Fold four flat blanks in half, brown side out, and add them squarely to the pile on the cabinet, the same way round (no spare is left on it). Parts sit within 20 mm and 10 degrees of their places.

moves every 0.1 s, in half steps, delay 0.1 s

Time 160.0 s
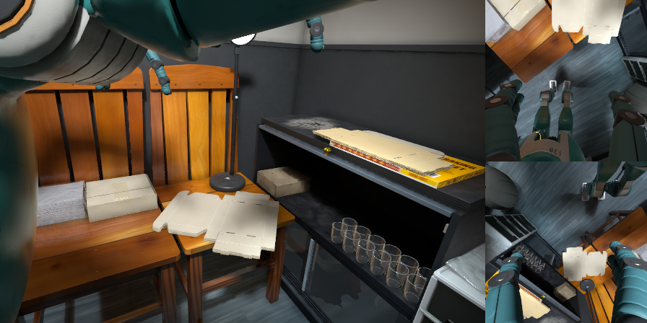C522 R505494355500600500402500518126t500425646i512574647m488574647e543471302 L440519401500600500598500482126t500575645i512426647m488426647e367479406

hold
B499498500
B497494500
B493488500
B490481501
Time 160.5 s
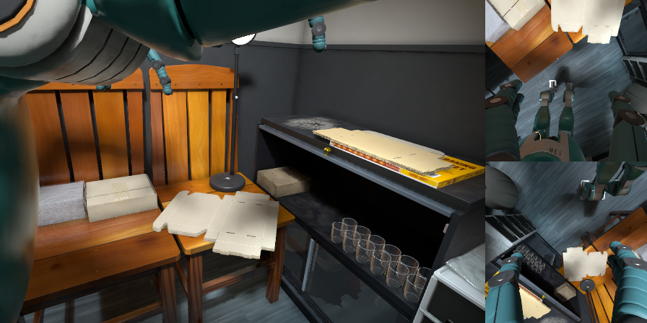C522 R506494354500600500402500518126t500425646i512574647m488574647e544471301 L441519400500600500598500482126t500575645i512426647m488426647e368479405

B487476501
B485471501
B483468501
B482467501
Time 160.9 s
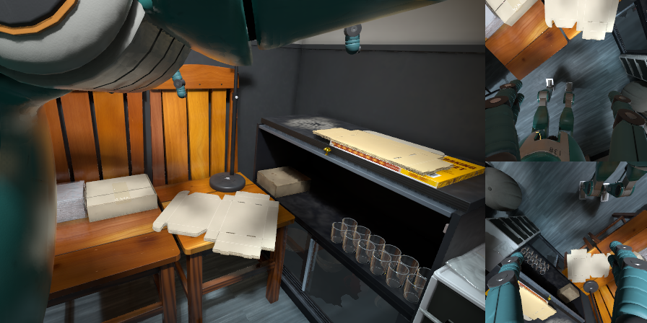C522 R516494346500600500402500517126t500425646i512574647m488574647e553471294 L451519392500600500598500483126t500575645i512426647m488426647e377479398

B482466501
B482466501
B483468501
B484471500
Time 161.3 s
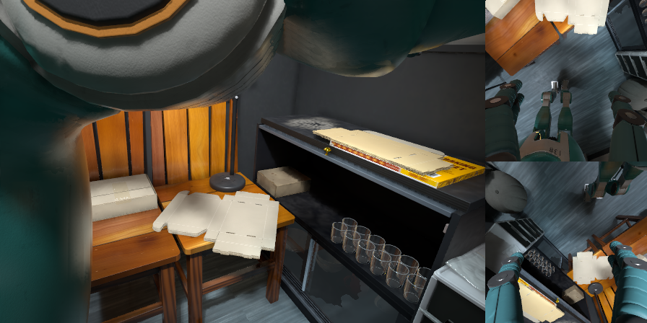C522 R530495336500600500401500517126t500425646i512574647m488574647e567471284 L464519381500600500599500483126t500575645i512426647m488426647e390479387

B486474500
B488478501
B492484501
B495491500
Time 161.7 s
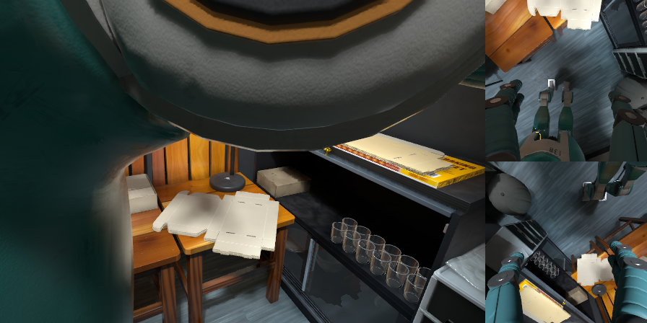C522 R540495328500600500401500517126t500425646i512574647m488574647e577471276 L474519373500600500599500483126t500575645i512426647m488426647e401479379

hold
hold
hold
hold
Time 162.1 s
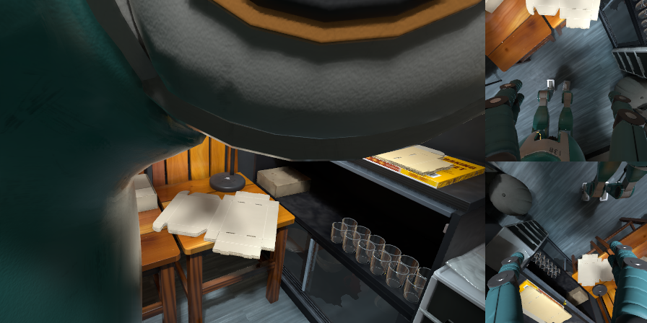C522 R541494328500600500401500517126t500425646i512574647m488574647e579471274 L475519373500600500599500483126t500575645i512426647m488426647e403479377

hold
hold
hold
hold
R500506500 L500506500
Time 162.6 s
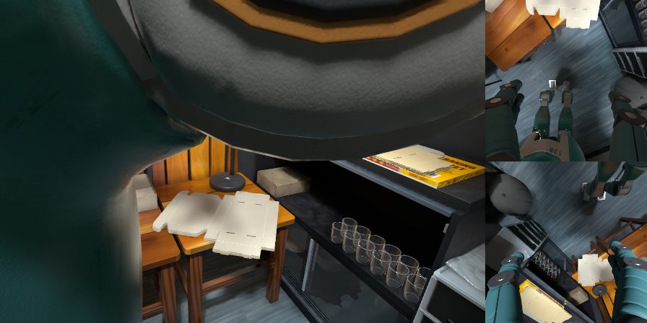C522 R541494328500600500401500517126t500425646i512574647m488574647e579471274 L475519373500600500599500483126t500575645i512426647m488426647e403479377

R500516500e501514503 L500516500e500518504
R501526503e500524504 L500528500498500499500e501530509
R501532503497500501500e499532504 L500536500e503540510
R500536500e499536502 L499536502e505542510
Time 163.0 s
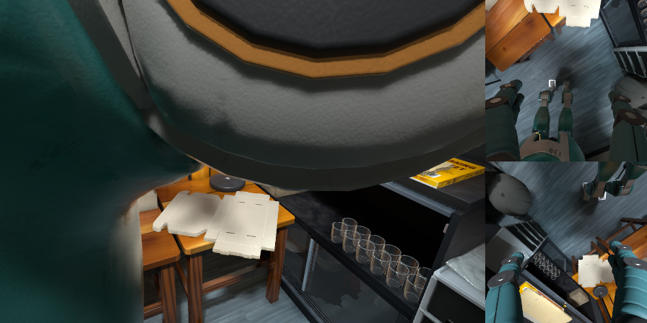C522 R541499328500600500401500517126t500425646i512574647m488574647e580475274 L475524373500600499599500483126t500575645i512426647m488426647e403483378

R500544500e501540498 L500542500e503546510
R500548500e501542496 L500548500e503548510
R500546500e501542498 L500546500e504548508
R500540500e502540501 L500538500e504544508
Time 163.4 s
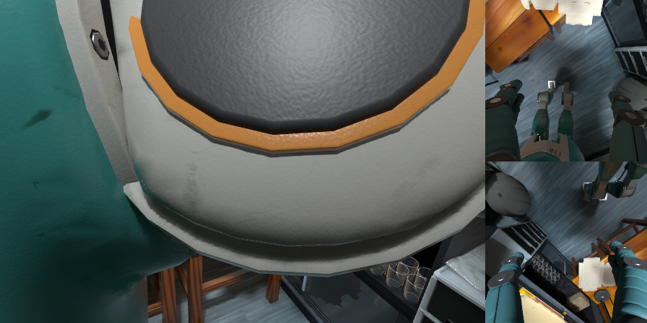C522 R541509328500600499401500517126t500425646i512574647m488574647e580483274 L475534373500600499599500483126t500575645i512426647m488426647e403493380

R500534500e501536503 L500532500e504538506
R500534500e502534501 L500534500e504536506
R500534500e500532500 L500534500e502534505
R500534500e500534500 L500534500e504536506
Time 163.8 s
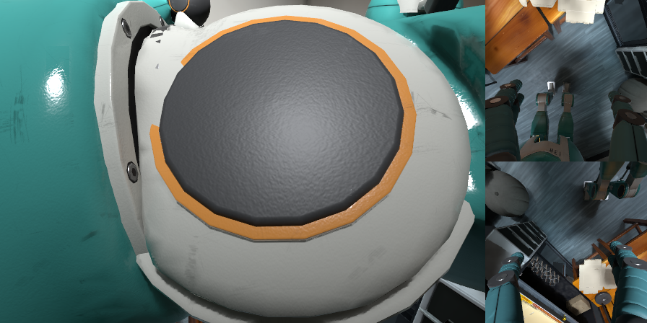C522 R541517328500600499401500517126t500425646i512574647m488574647e580492274 L475542373500600499599500483126t500575645i512426647m488426647e403503382

R498538499e501540503 L500538500e504542506
R500542500e502542501 L500540500e504542506
R500540500e502540501 L500540500e504540506
R500538500e501538503 L500538500e504540506
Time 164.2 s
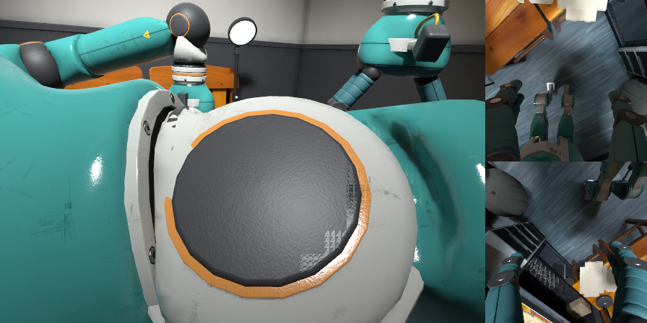C522 R541526328500600499401500517126t500425646i512574647m488574647e580500275 L475551373500600499599500483126t500575645i512426647m488426647e404512383

R500536500e501538503 L499536502e504538506
R500536500e501538503 L499536502e504540508
R500538500e501540503 L500540500e504542508
R500542500e502542501 L500542500e504544508
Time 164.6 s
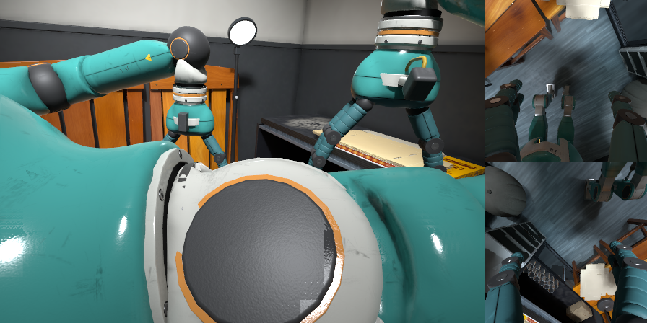C522 R541534328500600499401500517126t500425646i512574647m488574647e581509275 L475559373500600499599500483126t500575645i512426647m488426647e404521385

R500544500e502540501 L500542500e504544508
R500536500e501536503 L500536500e504538508
R502532501e500534500 L500534500e505536508
R502540501e500540500 L500540500e505544510
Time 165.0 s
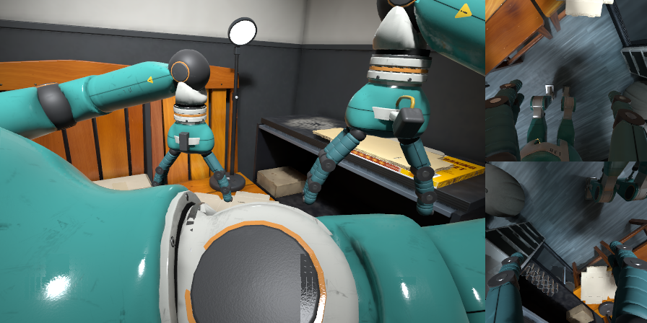C522 R541543328500600499401500517126t500425646i512574647m488574647e581517275 L475568373500600499599499483126t500575645i512426647m488426647e405530387

R500546500e502544501 L500544500e507550511
R498542499e501542503 L500542500e505548510
R498536499e501538503 L500536500e505542510
R500536500e500536500 L500534500e507540511
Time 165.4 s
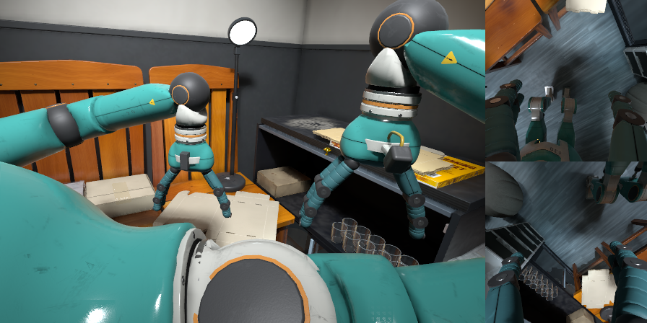C522 R541552328500600499401500517126t500425646i512574647m488574647e581527275 L475577373500600499599500483126t500575645i512426647m488426647e405540389

R500536500e500540500 L500536500e507542511
R500530500e500542506 L500532500e508540512
R501522498503500499500e502536507 L500522500502500501500e507532509
R501514498e501520503 L500512500e507518505
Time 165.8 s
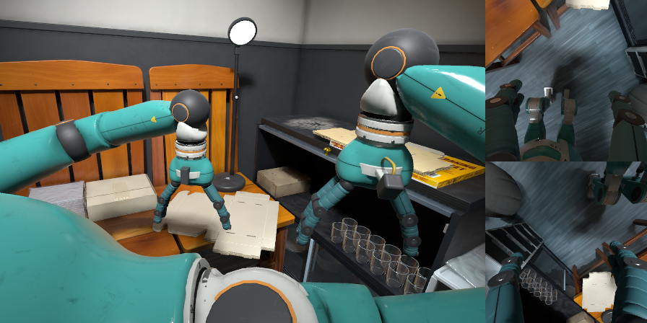C522 R541560328500600499401500517126t500425646i512574647m488574647e581535276 L475584373500600499599500483126t500575645i512426647m488426647e407550392

L501504498
hold
R500502500
L500502500
hold
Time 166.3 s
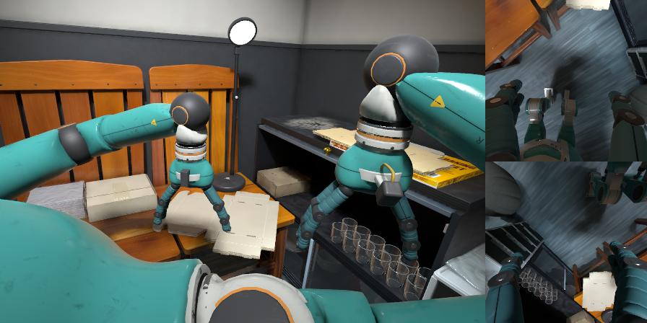C522 R541560328500600500401500517126t500425646i512574647m488574647e581538276 L475585373500600500599500483126t500575645i512426647m488426647e407552392

hold
R498502499499498502500
R494504500500496506500
R485506501500494511500
R477508500500492517500
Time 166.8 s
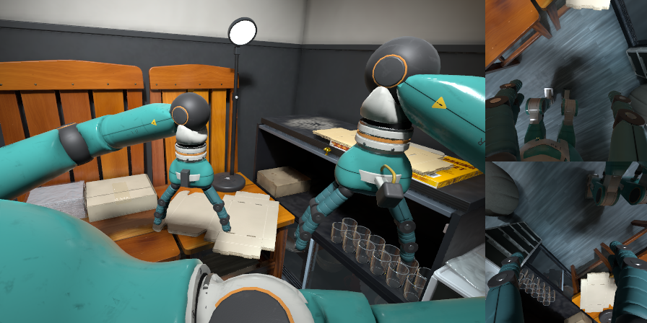C522 R540561327497600500401497515126t500425646i512574647m488574647e582538276 L475585373500600500599500483126t500575645i512426647m488426647e407552392

R470508500500490523500
R463508501502486530500e500514487
R455506500504484536500e501520485
R448502502507484543500e501524481
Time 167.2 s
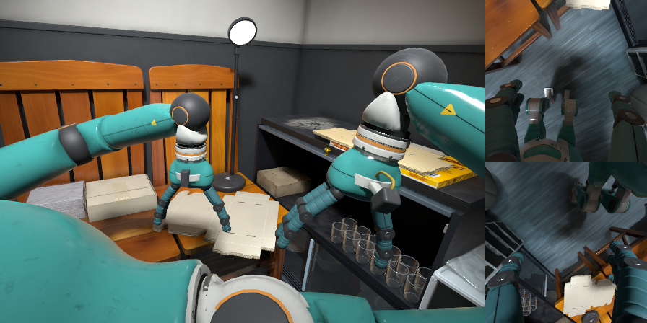C522 R532563327477597499403477506126t500425646i512574647m488574647e582540273 L475585373500600500599500483126t500575645i512426647m488426647e407552392

R443496504509484550500e502530477
R440488506511486555500e500532477
R440476512516488559500e499534478
R441462516520490567500e500542477
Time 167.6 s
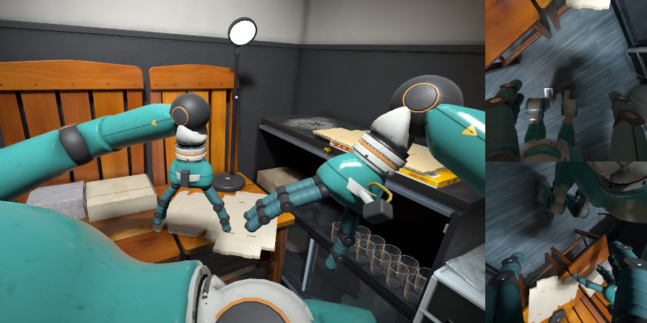C522 R518560329442581502419442492126t500425646i512574647m488574647e582546269 L475585373500600500599500483126t500575645i512426647m488426647e407552392

R449450524522496572500e499548480
R460438532525502576500e499558478
R477426538527510576500
R497418548528516579500
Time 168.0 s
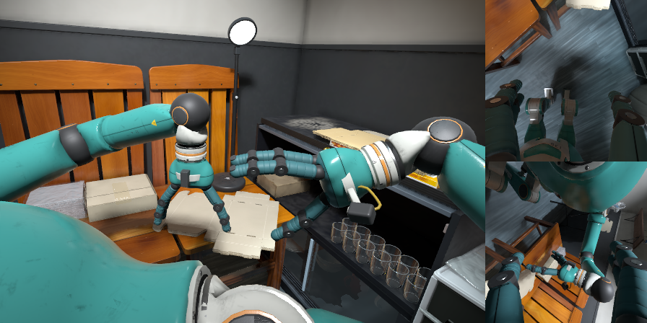C522 R507547335408537512461411477126t500425646i512574647m488574647e582556265 L475585373500600500599500483126t500575645i512426647m488426647e408552392

R521418559526524580500
R546424571521532580500
R571432584518540577500e492574510
R591448600512546571500e494566523
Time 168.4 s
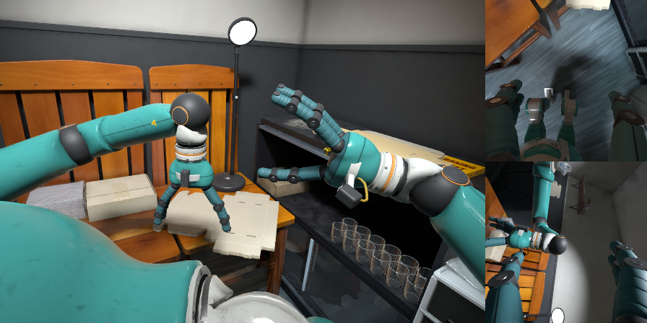C522 R513528350409475532511408462126t500425646i512574647m488574647e581570263 L475585373500600500599500483126t500575645i512426647m488426647e408552392

R606472616505552562500e495562530
R611500626496558552500e495552541
R601526631486556538500e498544546
R587550633475550523500e499532553
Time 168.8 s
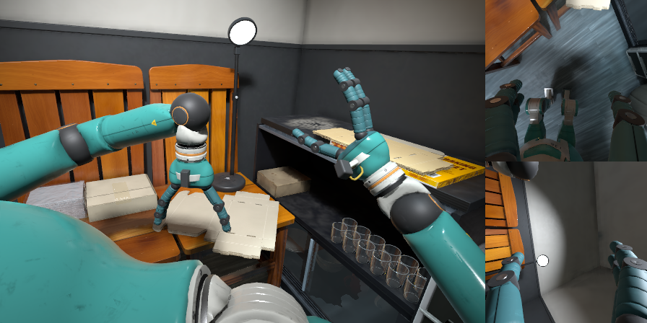C522 R537523376446443562532418452126t500425646i512574647m488574647e580583271 L475585373500600500599500483126t500575645i512426647m488426647e408552392

R569566626468544512500e501520554
R549580614463536501500e501514554
R529590605459528491500
R515594593456520486500e500506551
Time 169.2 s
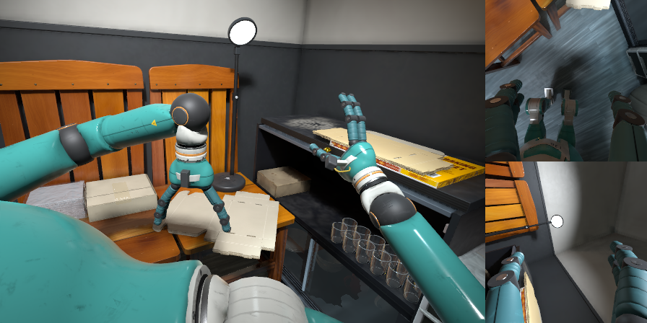C522 R551539404471459586524410465126t500425646i512574647m488574647e580588283 L475585373500600500599500483126t500575645i512426647m488426647e408552392

R502594580456510481500e501496549
R490592562459502478500e499498544
R477590549462496475500e499496542
R473584537464492476500e499494538
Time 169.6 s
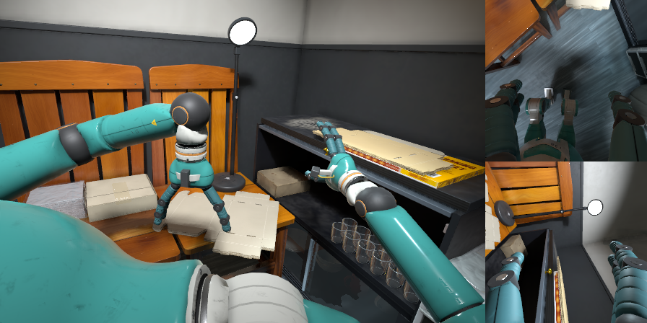C522 R550561421473492596508401494126t500425646i512574647m488574647e580588294 L475585373500600500599500483126t500575645i512426647m488426647e407552392

R471574526468488477500e499492536
R468562516472484479500e499490532
R471554510475482482500e500490528
R473544505480482484500e500490523
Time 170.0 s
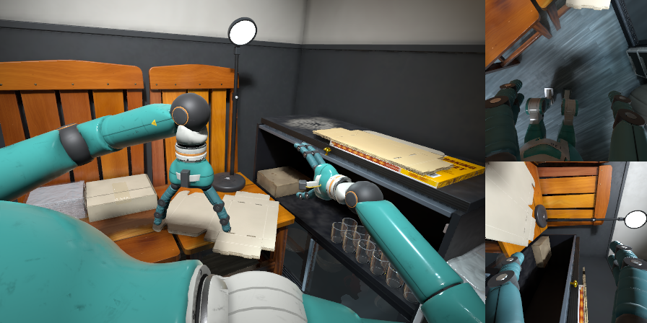C522 R543577426464519591491402517126t500425646i512574647m488574647e580587302 L475585373500600500599500483126t500575645i512426647m488426647e408552392

R477538500484484486500e499492519
R479528499487486489500
R484522498490490492500
R490512498495492496500
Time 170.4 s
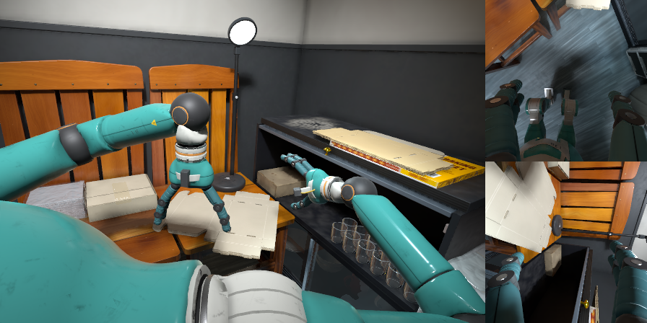C522 R537585426456533584479406526126t500425646i512574647m488574647e579586306 L475585373500600500599500483126t500575645i512426647m488426647e408552392

R494506498496496499500
R498502499
hold
R500500500
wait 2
L499502497498500499500
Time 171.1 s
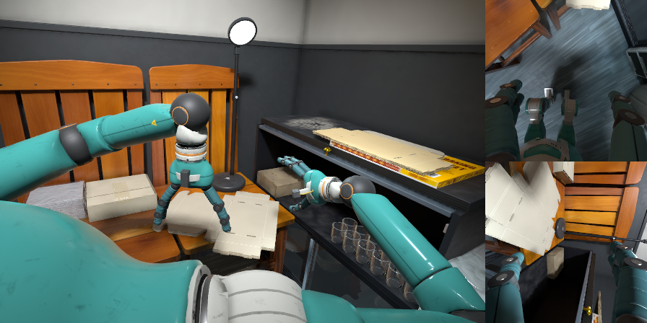C522 R536587425455535582477407527126t500425646i512574647m488574647e579585307 L475585373500600500599500483126t500575645i512426647m488426647e407552392

L501504492494504500500
L504508484487506500500e500502500
L506512477484508498500e497504501
L505512470478510496500e497508501
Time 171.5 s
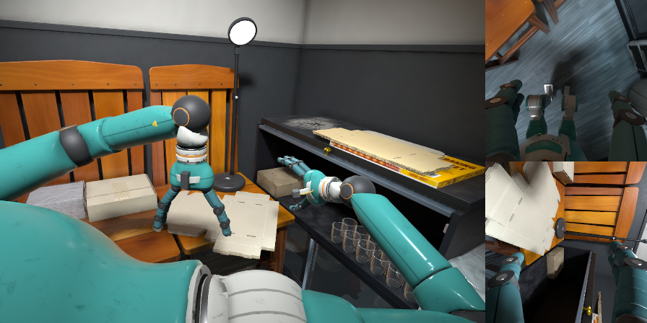C522 R536587425455535582477407527126t500425646i512574647m488574647e579585307 L476586370500600493598498480126t500575645i512426647m488426647e407553392

L507514464472512496500e493514502
L509512459466514494500e496516500
L510508450462514492500e493518502
L512504445457512490500e493522502
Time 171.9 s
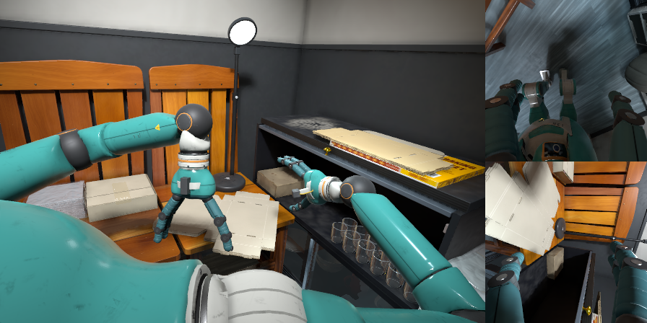C522 R536586425455535582477407527126t500425646i512574647m488574647e579585307 L477589361503596471595489472126t500575645i512426647m488426647e406555393

L517498442452512486500e493524502
L521490444447510482500e491526501
L524480447443504481500e489528500
L529470451442500478500e489530500
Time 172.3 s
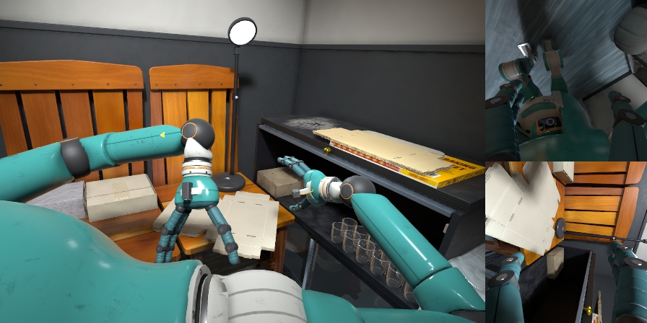C522 R536586425455535582477407527126t500425646i512574647m488574647e579585307 L482587347509577437591468473126t500575645i512426647m488426647e405560393

L535462462441496476500e489532500
L541454475437488474500e487534500
L548448492438480473500e486536497
L555448512440472473500e486538497
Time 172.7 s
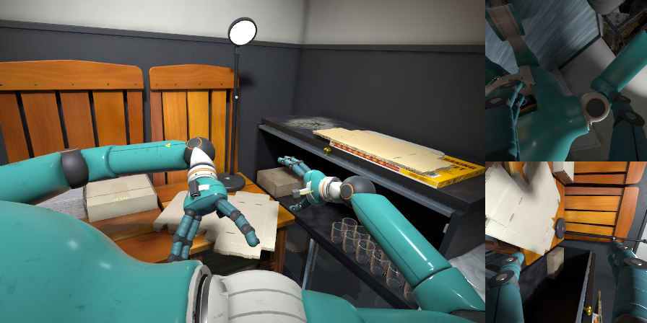C522 R536587425455535582477407527126t500425646i512574647m488574647e579585307 L490577339525538411583444499126t500575645i512426647m488426647e403567393

L562450534439464475500e486538497
L566458559441458480500e485540494
L566470582445450486500e483538494
L564492603448444491500e481540493
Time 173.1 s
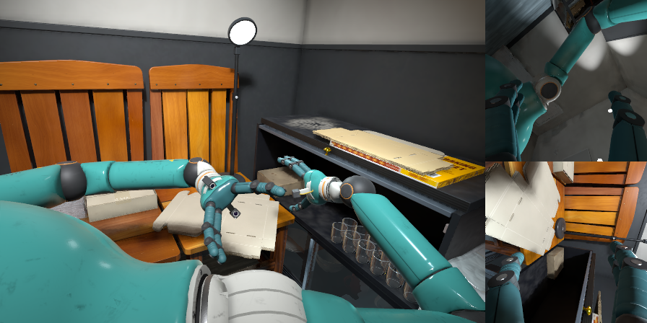C522 R536586425455535582477407527126t500425646i512574647m488574647e579585307 L505565349553492416565441547126t500575645i512426647m488426647e400575392

L563514624451440499500e484538492
L562536643454434509500e486534491
L560556659454430521500e492526493
L555570663455434535500e500514496
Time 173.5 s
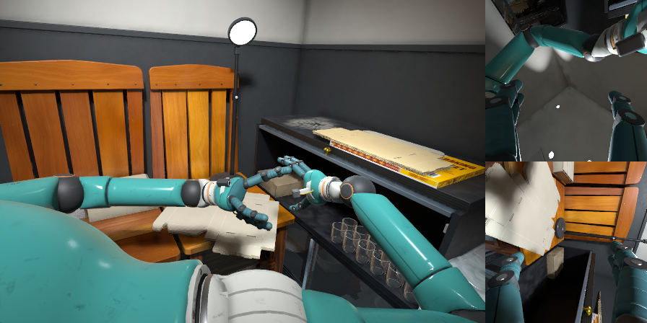C522 R536586425455535582477407527126t500425646i512574647m488574647e579585307 L520570379585470457533467588126t500575645i512426647m488426647e397582390

L543574659455440541500e507502498
L529570647457444542500e513494500
L515568633457450542500e515488501
L500570620456452539500
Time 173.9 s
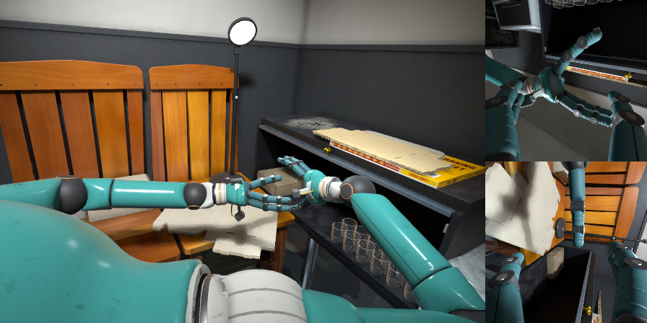C522 R536586425455535582477407527126t500425646i512574647m488574647e579585307 L528586415600493506494504600126t500575645i512426647m488426647e398583390

L488570607456454537500e516486502
L477570590456458537500e518484503
L469568572459462536500e516484502
L463564559460464532500
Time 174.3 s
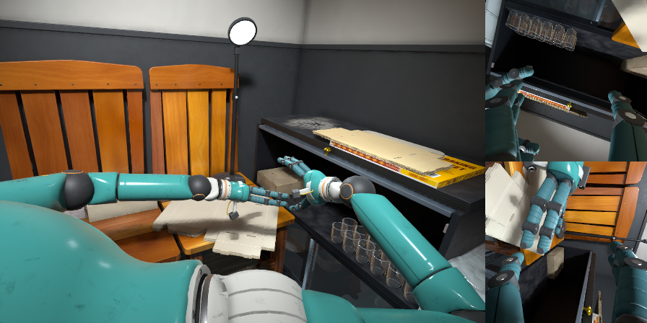C522 R536587425455535582477407527126t500425646i512574647m488574647e579585307 L524603438590527535458528586126t500575645i512426647m488426647e402579390

L457560548461466530500
L455556535464468529500
L456550522467472526500
L457544512469476525500
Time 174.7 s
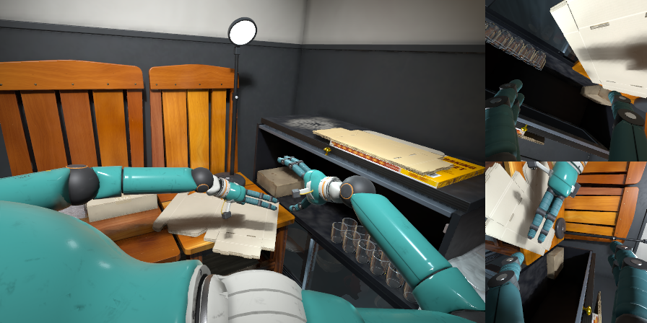C522 R536586425455535582477407527126t500425646i512574647m488574647e579585307 L514617447571556543432538563126t500575645i512426647m488426647e405576391

L460536504472478524500
L464530499473482520500
L467524496477484517500
L470520495482486515500
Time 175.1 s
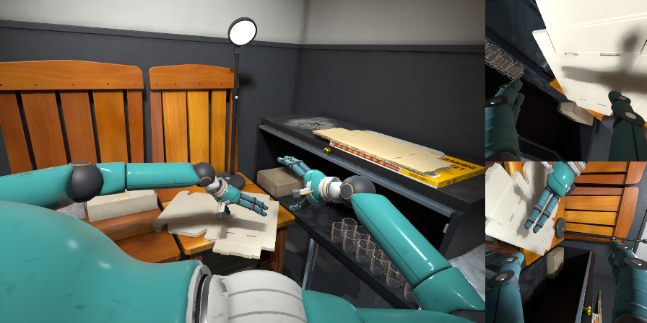C522 R536586425455535582477407527126t500425646i512574647m488574647e579585307 L505625448554575538418537543126t500575645i512426647m488426647e408574391

L477514494485490512500
L482510496486492508500
L489506496492494505500
L492504497494498504500
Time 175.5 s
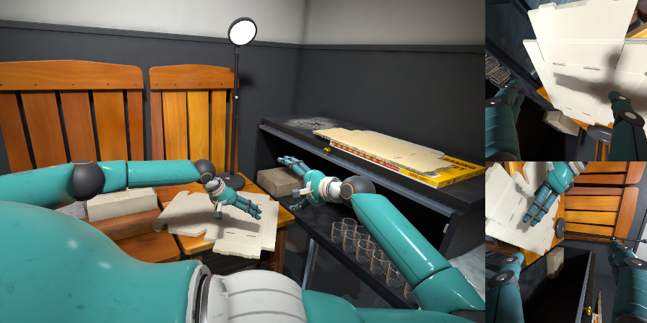C522 R536587425455535582477407527126t500425646i512574647m488574647e579585307 L500629446545583533412535532126t500575645i512426647m488426647e409573390

hold
L500500500
hold
hold
L499506502t500493500i500507500m500507500
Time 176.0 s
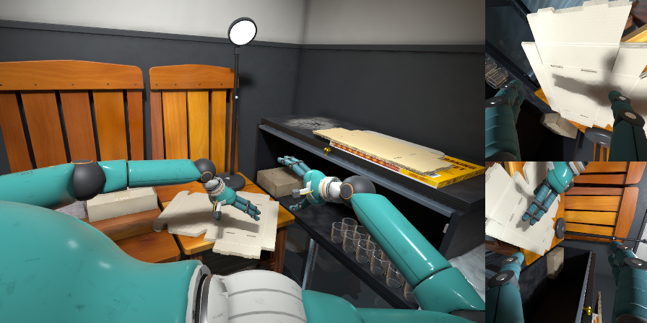C522 R536587425455535582477407527126t500425646i512574647m488574647e579585307 L499629446544584532412534532126t500575645i512426647m488426647e409573390

L499512502t500488500i500512500m500512500
L499516502t500489500i500511500m500511500
L499516502502498501500t500491500i500511500m500511500
L497516501t500493500i500511500m500511500
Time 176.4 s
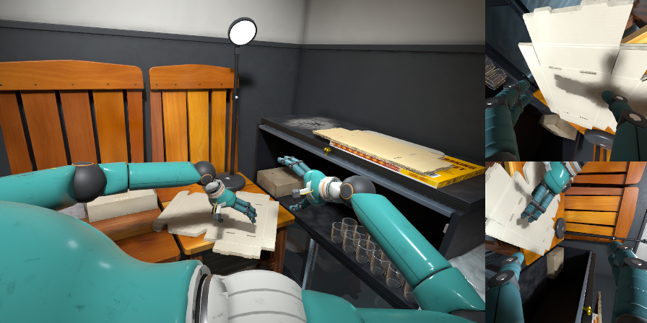C522 R536587425455535582477407527126t500425646i512574647m488574647e579585307 L499632446544584532411534531108t500563646i512438647m488438647e410574390

L497516501t500494500i500511500m500511500
L499516502t500494500i500511500m500511500
L499516502t500494500i500511500m500511500
L499524502t500493500i500511500m500511500
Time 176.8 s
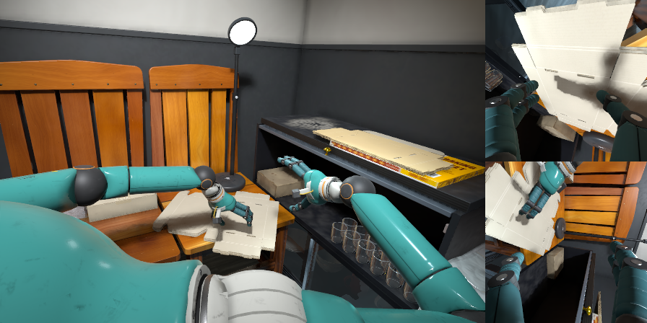C522 R536587425455535582477407527126t500425646i512574647m488574647e579585307 L499635447543584533411534531086t500555646i512452647m488452647e410576389

L499530502t500492500i500511500m500511500
L500528500t500491500i500512500m500512500
L500520500t500491500i500512500m500512500
L500514500t500491500i500505500m500505500
